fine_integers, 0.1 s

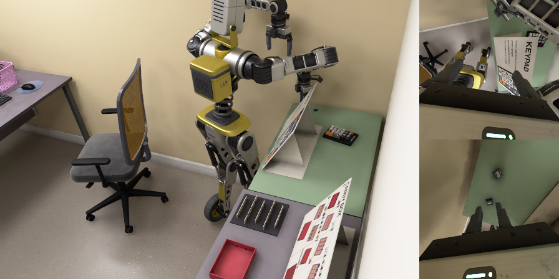R 434 -155 50, 0 -1 -100, -52 -85 1, 30. L 260 -131 422, 0 0 -100, 0 -100 0, 110. Base. Camera -1010 -1199 1197, 47 64 -61, 74 -66 -12
43355,-15546,5027,30159,-8551,55,3000,25953,-13054,42216,31411,27,-9,11000,0,0,0

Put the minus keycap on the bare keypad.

43355,-15545,5027,30159,-8551,55,3000,25956,-13074,42195,31415,27,-6,11000,15,-1,3
